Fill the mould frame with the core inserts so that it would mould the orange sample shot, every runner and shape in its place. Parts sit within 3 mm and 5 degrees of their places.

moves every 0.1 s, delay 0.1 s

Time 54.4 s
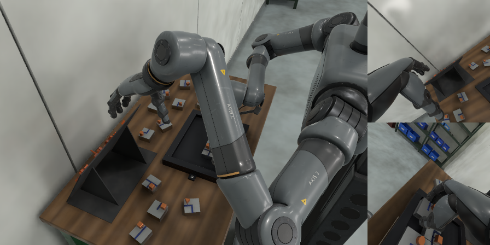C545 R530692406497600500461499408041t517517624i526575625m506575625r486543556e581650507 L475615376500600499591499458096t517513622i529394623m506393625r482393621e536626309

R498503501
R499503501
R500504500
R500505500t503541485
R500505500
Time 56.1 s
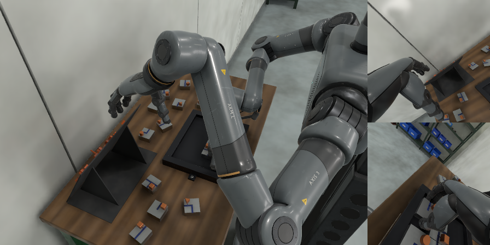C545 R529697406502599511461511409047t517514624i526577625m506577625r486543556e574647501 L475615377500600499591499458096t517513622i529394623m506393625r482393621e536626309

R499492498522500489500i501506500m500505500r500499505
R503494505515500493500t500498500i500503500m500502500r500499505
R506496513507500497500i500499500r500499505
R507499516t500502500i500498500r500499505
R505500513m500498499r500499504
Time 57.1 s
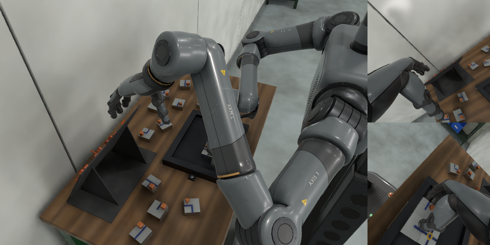C545 R531694411515592537464540416053t517512624i527582625m506581624r487540566e568641496 L475615376500600499591499458096t517513622i529394623m506393625r482393621e536626309

hold
R500495500t500498500i500500499m500502501
R500487500
R499479500500501500500m500502500
R499474500i500501501
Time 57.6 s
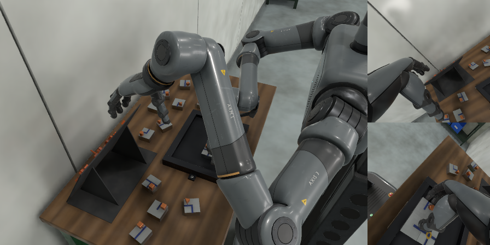C545 R531691411515592537464540416055t517511624i527581624m506583625r487540566e567639497 L475615376500600499591499458096t517513622i529394623m506393625r482393621e536626309

R498478505499505500500
R498489514499511500500
R497498527498519501500
R496500540497527502500
R497501549497532503500
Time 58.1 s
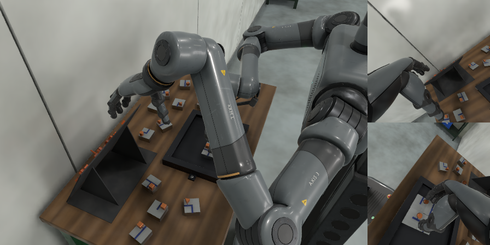C545 R530683419521593531446537424056t517511624i527583625m506584625r487540566e573639506 L475615376500600500591499458096t517513622i529394623m506393625r482393621e536626309

R498502553497535503500
R498502554498536504500
R498501554498536504500e541499531
R498501554499536504500
R497501557500537504500
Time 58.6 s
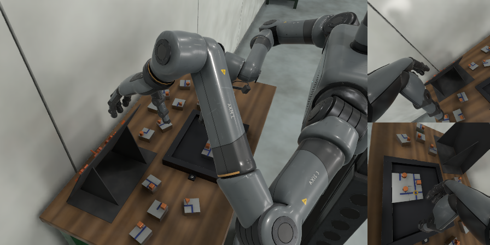C545 R529684444528595510411530466056t517511624i527582625m506584625r487540566e590640521 L475615376500600499591499458096t517513622i529394623m506393625r482393621e536626309

R497502556500536504500
R497502555501536505500
R497502554502536505500
R498501554503536504500
R498501553503536504500
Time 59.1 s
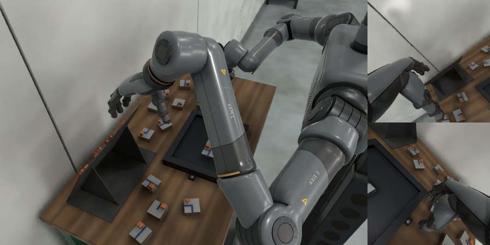C545 R527685477519598492409520537056t517511624i527582625m506584625r487540566e611640531 L475615376500600499591499458096t517513622i529394623m506393625r482393621e536626309

R499501553503537504500e513497504
R499502553504537503500e508497503
R499502554505536502500
R498502552505536502500
R497501550505536502500
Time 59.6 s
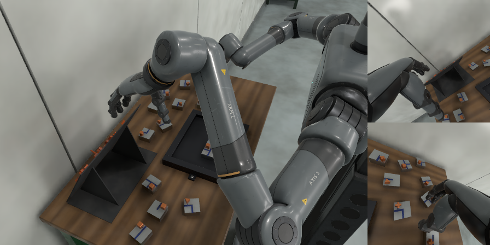C545 R527686505506599490453512587056t517511624i527582625m506584625r487540566e616639532 L475615376500600499591499458096t517513622i529394623m506393625r482393621e536626309

R496501550505537501500
R496501551505537500500e484503495
R496503549505535500500e481501495
R496503547505533499500
R497506541504529499500
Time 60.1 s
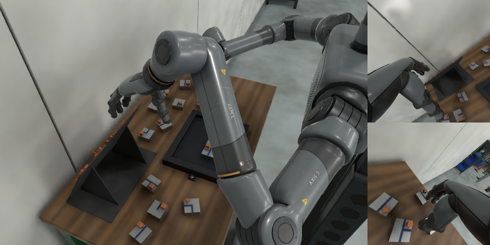C545 R525687532500600496518504598056t517510624i527582625m506584625r487540566e608641529 L475615376500600499591499458096t517513622i529394623m506393625r482393621e536626309

R497512531503522499500
R498517519503514499500
R499516508502507499500
R500510502
R500504500
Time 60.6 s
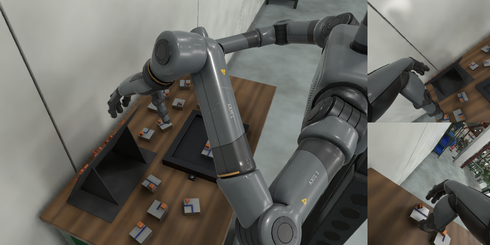C545 R524693544501600501547499588056t517510624i527582625m506584625r487540566e602644525 L475615376500600499591499458096t517513622i529394623m506393625r482393621e536626309

hold
hold
R501511500
R501521501
R501520500
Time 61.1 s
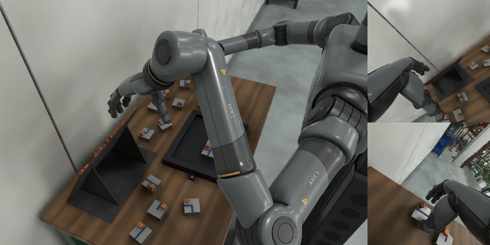C545 R524697544501600501546499589056t517510624i527582625m506584625r487540566e602646525 L475615376500600499591499458096t517513622i529394623m506393625r482393621e536626309

R500514500
R500507500
R500502500
hold
hold
Rt500505500i500496500m500495500
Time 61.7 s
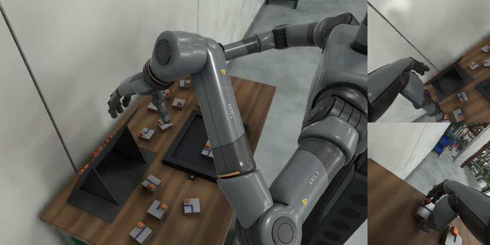C545 R524702544501600501546499589056t517510624i527582625m506584625r487540566e602647524 L475615376500600499591499458096t517513622i529394623m506393625r482393621e536626309

hold
Rt500505500i500495500m500495500
Rt500504500i500495500m500495500
Rt500499500i499494500m500495500
Ri499494500m500495500
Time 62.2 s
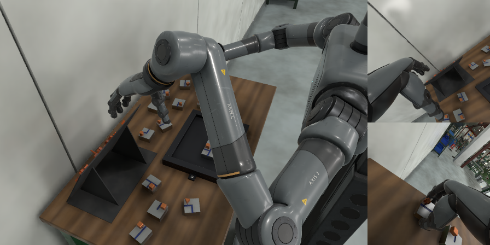C545 R524702544501600501546499589046t517515624i526576625m506576625r487540566e602647524 L475615376500600499591499458096t517513622i529394623m506393625r482393621e536626309

Rt501508499i500496499m500497499
R500500499t502526495i499490497m500491497r500500498
Rt504540488i499483495m500485494r500500497
R500498500t504542486i498480495m500482494
R500492499t504542486i498478495m500480494r500500497
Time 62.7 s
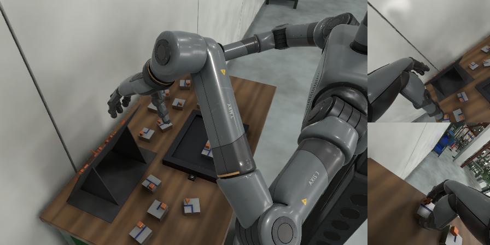C545 R524702544501600501546499589041t517517623i526575624m506575624r487540564e602647524 L475615376500600499591499458096t517513622i529394623m506393625r482393621e536626309

R500483498500499501500m500480493r500500497
R499472493500494501500i498478494e505488508
R500463484500488500500r500500497e506486510
R498464473500481500500e509487510
R496474463500473500500e510491508
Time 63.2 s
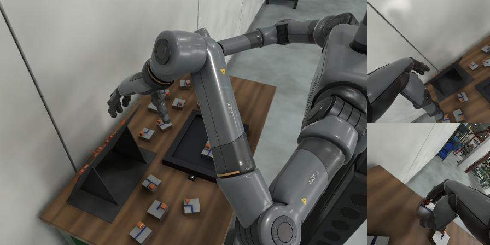C545 R523688538500600501530499595041t515517623i526574625m506575624r487540559e605642528 L475615376500600499591499458096t517513622i529394623m506393625r482393621e536626309

R495486456500468499500t506541486r500501498e510493506
R494495452500465499500e509495505
R494498451500464500500e508496504
R494499451499464500500r500501499e507497503
R495499450499464500500e506496503
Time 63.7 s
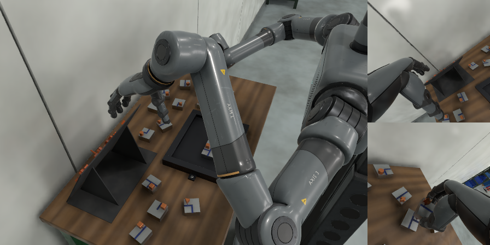C545 R520685513500600502467499594041t515517623i526574625m506575624r487541557e609639530 L475615376501600499591499458096t517513622i529394623m506393625r482393621e536626309

R496499451499464500500e504496503
R496498452499463500500e503496502
R496499452499463500500e501496502
R495498452499464501500e499497501
R494498452499464501500e496498500
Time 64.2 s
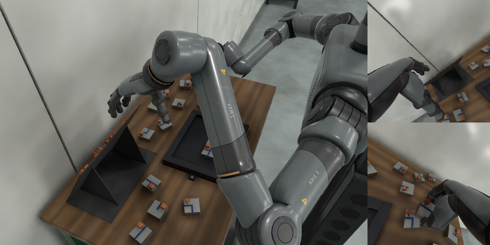C545 R518685488500600501415499553041t515517623i526574625m506575624r487542557e610638531 L475615376500600499591499458096t517513622i529394623m506393625r482393621e536626309

R493497451499464500500t507542486r500501499e491497499
R494498452500464500500e487497497
R493498452499464501500e484496496
R493498451499464500500e481495496
R494497451499464500500e476494493
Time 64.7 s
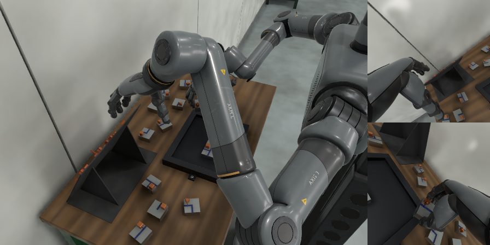C545 R514685462499600501401500488041t517517624i526574625m506574624r486543556e602636529 L475615376500600499591499458096t517513622i529394623m506393625r482393621e536626309

R494497450499463500500e473493491
R494497451499464500500e470491489
R495497452499464500500e467488486
R495497453499465500500e465488482
R495497455499467500500e465488479
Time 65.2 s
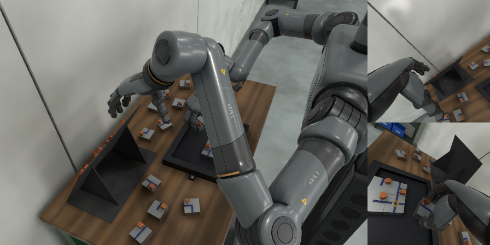C545 R512685436499600501430500429041t517517624i526574625m506574624r486543556e586631522 L475615376500600499591499458096t517513622i529394623m506393625r482393621e536626309

R496499460499471500500e468489478
R496501470499478500500
R497503481499487500500
R498506491499494500500
R500505498
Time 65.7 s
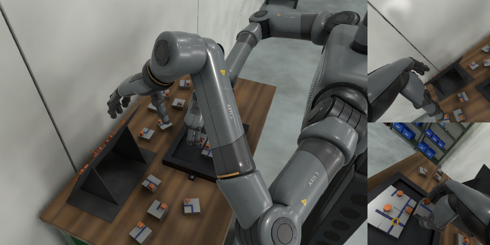C545 R510687421499600499459499409041t517517624i526574625m506574624r486543556e575629513 L475615376500600499591499458096t517513622i529394623m506393625r482393621e536626309

hold
hold
hold
R499502500500500500500
R498506500
R499511499500500499500
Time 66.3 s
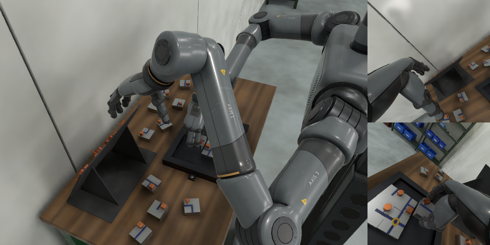C545 R510689422499600499459499409041t517517624i526574625m506574624r486543556e575630512 L475615376500600499591499458096t517513622i529394623m506393625r482393621e536626309

R500514499
R501515500
R501514500
R502511499
R502507499
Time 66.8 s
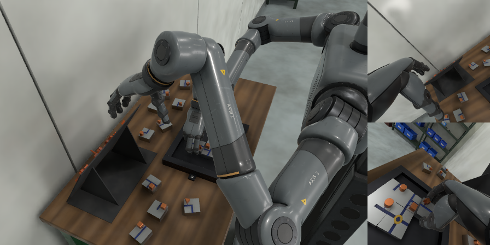C545 R510697421500600499459499409041t517517624i526574625m506574624r486543556e575634511 L475615376500600499591499458096t517513622i529394623m506393625r482393621e536626309

R502503499
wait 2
Rt502522495i499489498m500490497
R502500500t500501500i500500501m500499500
Rt500499500i500501500m500501500
R502498500t500499500i500501500m500501500
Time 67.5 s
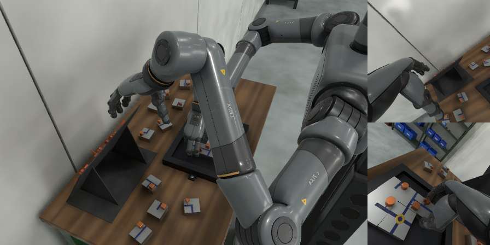C545 R510698421500600499459499409045t516515624i526576625m506576625r486543556e575635511 L475615376500600499591499458096t517513622i529394623m506393625r482393621e536626309

R501491501t500499500i500502500m500502500
R498482502501502500500t501498500i500502500m500502500
R491476505501508500500t501493500i501508500m500508500r500498504
R484475507500515500500t500495500i501506500m500507500r500497506
R475483511500524500500t500498500m500504500r500498508
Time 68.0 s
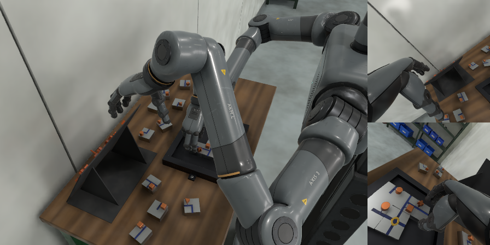C545 R508690422500600500452500412055t517510624i527581625m506581625r487542558e575632512 L475615376500600499591499458096t517513622i529394623m506393625r482393621e536626309

R468494515500530500500i500500499
R463500517500534501500r500500504
R462501516500535501500r500500503e494510488
R461500517500536501500t500501500
R460499517501536501500
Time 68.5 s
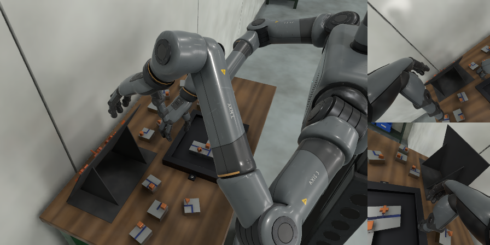C545 R488687432500600499409500459057t517510624i527583624m506583625r487540566e572636507 L475615376500600499591499458096t517513622i529394623m506393625r482393621e536626309

R461499517501537501500
R461500517500537501500
R462501517500534501500e482500468
R466504516501531501500e481497466
R474509513501525501500
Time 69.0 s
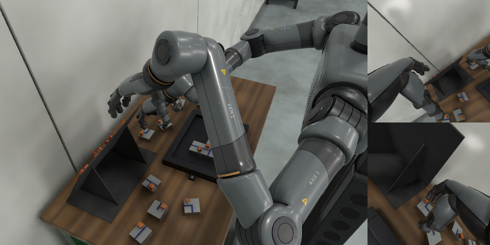C545 R468687441500600500403500522056t517510624i527583624m506583625r487540567e564637491 L475615376500600499591499458096t517513622i529394623m506393625r482393621e536626309

R482515509501518500500
R490515505501510500500
R496513502501504501500
R499508500
R500503500
